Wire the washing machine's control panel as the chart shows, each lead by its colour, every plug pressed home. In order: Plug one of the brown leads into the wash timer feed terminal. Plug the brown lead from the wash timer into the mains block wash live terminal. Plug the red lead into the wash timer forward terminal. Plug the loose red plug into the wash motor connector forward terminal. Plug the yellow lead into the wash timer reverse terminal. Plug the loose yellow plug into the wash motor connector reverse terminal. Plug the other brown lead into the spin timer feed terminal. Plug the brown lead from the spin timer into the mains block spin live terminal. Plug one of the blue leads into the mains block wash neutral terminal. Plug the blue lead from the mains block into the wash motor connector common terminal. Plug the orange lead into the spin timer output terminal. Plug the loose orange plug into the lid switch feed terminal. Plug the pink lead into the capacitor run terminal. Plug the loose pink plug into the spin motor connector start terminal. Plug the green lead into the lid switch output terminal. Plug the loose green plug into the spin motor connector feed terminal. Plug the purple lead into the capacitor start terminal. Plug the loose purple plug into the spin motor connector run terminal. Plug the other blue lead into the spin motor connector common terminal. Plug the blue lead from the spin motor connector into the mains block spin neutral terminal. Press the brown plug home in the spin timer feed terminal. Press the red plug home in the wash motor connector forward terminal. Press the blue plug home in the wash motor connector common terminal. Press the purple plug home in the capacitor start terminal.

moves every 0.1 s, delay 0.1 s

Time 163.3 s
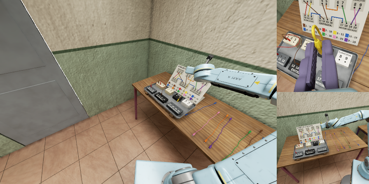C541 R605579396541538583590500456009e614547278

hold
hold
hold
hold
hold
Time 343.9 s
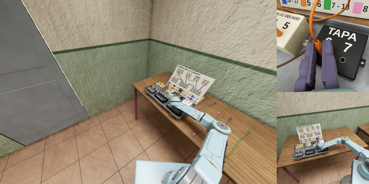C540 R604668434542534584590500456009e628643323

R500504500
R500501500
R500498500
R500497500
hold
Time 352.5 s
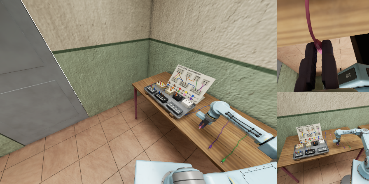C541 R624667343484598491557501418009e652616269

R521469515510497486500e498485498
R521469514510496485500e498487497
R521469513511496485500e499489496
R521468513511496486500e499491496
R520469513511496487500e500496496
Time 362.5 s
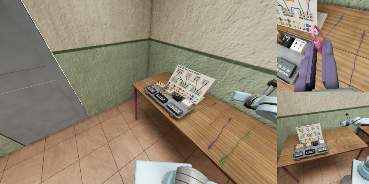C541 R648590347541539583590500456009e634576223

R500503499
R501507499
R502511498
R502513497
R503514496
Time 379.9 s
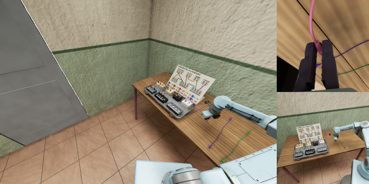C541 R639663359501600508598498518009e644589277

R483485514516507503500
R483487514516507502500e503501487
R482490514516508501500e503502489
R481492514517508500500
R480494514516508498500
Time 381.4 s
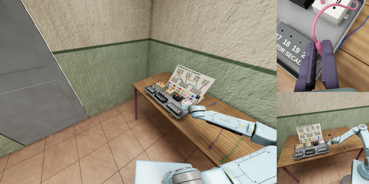C541 R608651382524556579596498472009e648603282

R486514513514508496500
R488519512512507496500
R493519507507504497500
R497516503
R500513500501500499500
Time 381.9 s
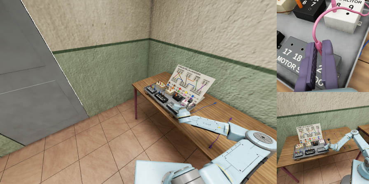C541 R601658388538535586591500459009e645624296

R500513500
R501511500500500500500
R501508500
hold
hold
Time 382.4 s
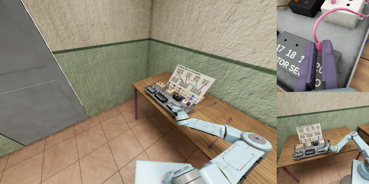C541 R601664388538534586591500459009e645630296

R500500500
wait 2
R499502500
R499504499
R499505499
R500505500
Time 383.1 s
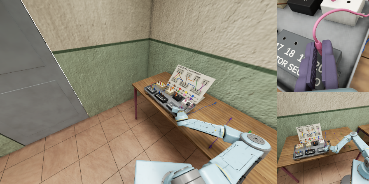C541 R601665388538534586591500459009e645630297

R499504500
R499505500
R499506500
R500507500
R500508500
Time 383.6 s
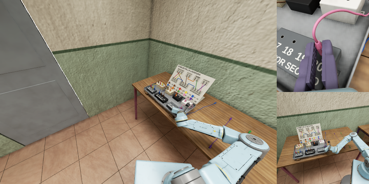C541 R601667388539532586591500459009e645632297

R500509500
R500509500
R500509500
hold
hold
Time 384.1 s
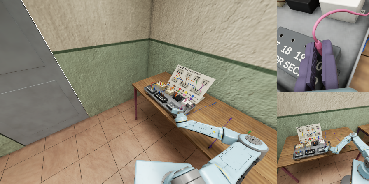C541 R601668388539531587591500459009e645634297

R500507501
R500504501
R499501501
R499499500
hold
hold
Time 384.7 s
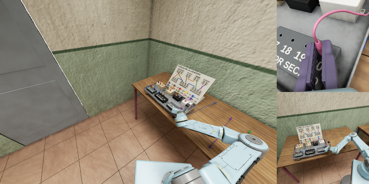C541 R600668388539533586591500459009e645633297

R499498500
R499497500
hold
hold
R499498500501500500514
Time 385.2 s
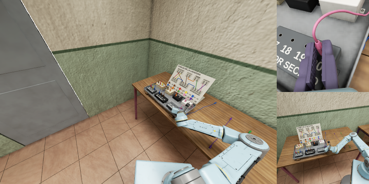C541 R601668388539534586591500459009e645632297

R499499500501500500507
R500501500
R501501499
R500500496
R498498492
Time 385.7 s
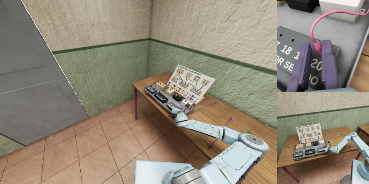C541 R601668387539534586591500459016e645633296

R496494488
R494490484
R492485481
R491483481
R495488488
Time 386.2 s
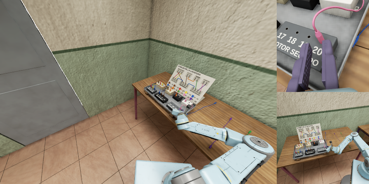C541 R597662379538534586591500459016e646632294

R499496496
R500500500
hold
R500500499499500500504
R502498495497502502500
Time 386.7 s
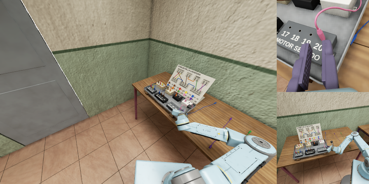C541 R597660377539534586591500459016e647630293

R504494490494504504500
R507491484490506506500
R508489480486507507500
R508488478485508508500
R508488477485508509500e500459488
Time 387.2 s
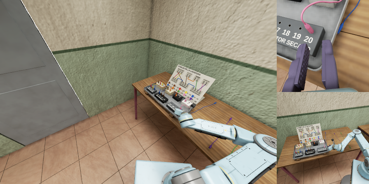C541 R600656370542552575587500451020e647621290

R512492475486508510500e502467480
R516498473486508511500e504477472
R519502471487507511500e505486465
R521503469487507512500e506490461
R521504468487507512500e505492461
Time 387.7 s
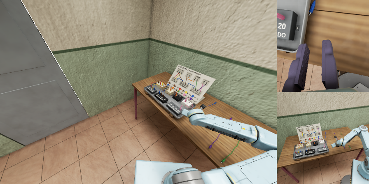C541 R608654355538576552579502438020e649606278

R520506469487507512500e503494463
R519505470487507512500e501495464
R519503469487507512500e500494466
R519504469487507512500e499494468
R519504469487507512500e498494470
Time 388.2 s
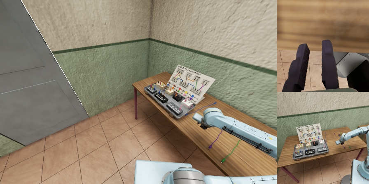C541 R618657338524593527569503428020e651603257

R519504469487507513500e497495472
R519504469487507512500e496495474
R523509469488506513500e497503474
R527514469490506514500e498510473
R529516469490506515500e499513475
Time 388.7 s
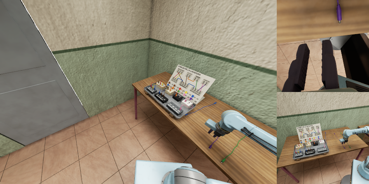C541 R630660320502600503560501420020e649601242

R527516469490506515500e498512480
R528516468490506515500e497509483
R529515468490505515500e498507487
R529515469490505515500e499506493
R527516472491505514500e501507497
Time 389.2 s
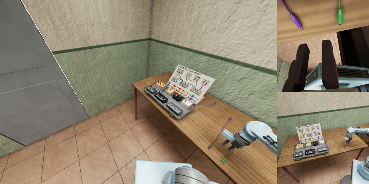C541 R645669303473595486550502414020e648607231

R518518481494504509500e502511499
R508520490e502514500
R502518496e501514499
R500512499e501510500
R500506500
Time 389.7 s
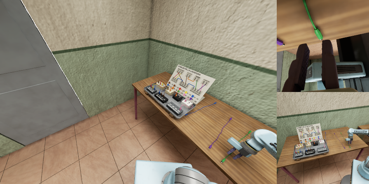C541 R652678296462591481546501411020e649613230

hold
R500500500
hold
R499501500500500500497
R495503499
R491505497500499500500
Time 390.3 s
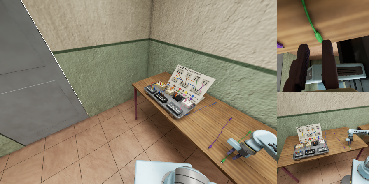C541 R652679296463591481546500411017e649615230

R485508495
R482511494500498500500e498510491
R486511495e499511493
R492510497e500509497
R497509499e500507499
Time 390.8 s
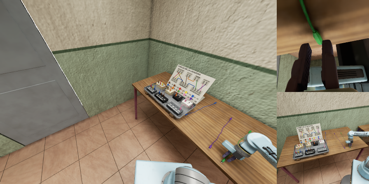C541 R645684294463591480548500413017e648618226

R499509500e500508499
R500506500e500506500
R500504500
hold
hold
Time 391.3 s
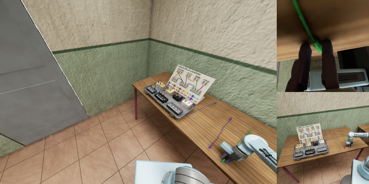C541 R644688293463591480548500412017e648621226

hold
R500501501500500500483
hold
hold
hold
hold
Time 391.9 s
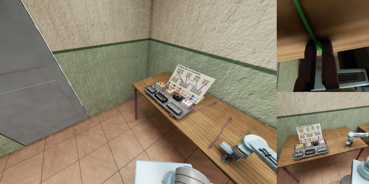C541 R644688294463591480548500412009e648621226

hold
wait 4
R500495501
R501488502
R502479502e500484503
R504474503e499481501
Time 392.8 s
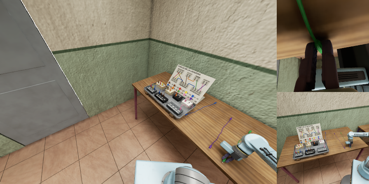C541 R644685294463591480548500412009e648619226

R510471506502501495500e497478498
R514471509505502489500e496479496
R518470511507502485500e495481494
R521471511508502484500e495484494
R522471511508502484500e495486494
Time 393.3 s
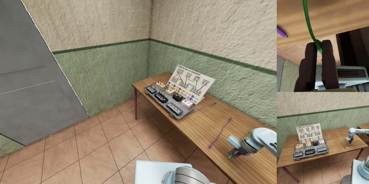C541 R650670298476596487546499411009e647609226

R522470510507502484500e495487494
R522471510508502484500e496489494
R521471511508502484500e496491495
R521471511508502484500e497492497
R521471512508502484500e497493498
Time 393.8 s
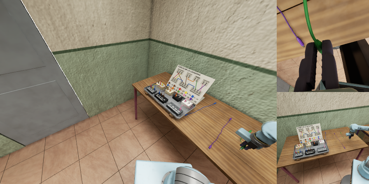C541 R662655304505600502543499410009e644602223

R522470512508502484500e498493499
R520470511507502484500e498495499
R516469509507502483500e497494497
R511468507507501483500e496494495
R510468506507500483500e496495494
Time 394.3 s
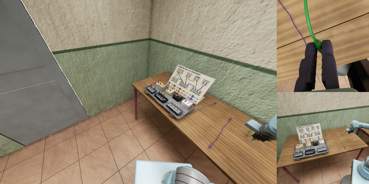C541 R673638310535593515539500408009e643598222

R510468506507499483500e497497495
R510468506507500483500e498498496
R510468506507500484500e499499497
R509469507507500484500e499500498
R506470506506499485500e500500499
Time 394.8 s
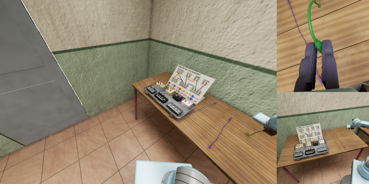C541 R678620313561575526539500408009e641596219

R501473506505499488500e500499500
R497476506504499490500e499497501
R495479507504498491500e499497501
R495478507504498492500e499496502
R496478507504498492500e500496503
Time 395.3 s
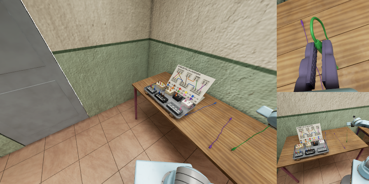C541 R678606316575557534541500409009e641595220

R495478508504498491500e500497504
R493480509503498492500e501496505
R492484510503498494500
R490490513502497497500
R487495514500496499500
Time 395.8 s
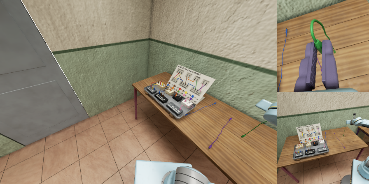C541 R675595321581543540544500410009e641593222

R485498514500496499500
R486499514500496500500e503499509
R486499514500495500500
R486498514500495500500
R485498513500496500500
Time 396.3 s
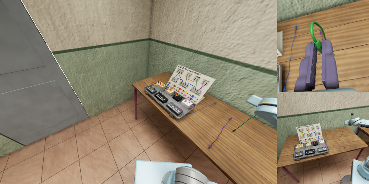C541 R667593329578542546551500414009e642590227

R485498514500496500500
R486498514500496500500e502497511
R486498513500496500500e503498512
R485498514500496500500e502497511
R484498514500496500500e501495511
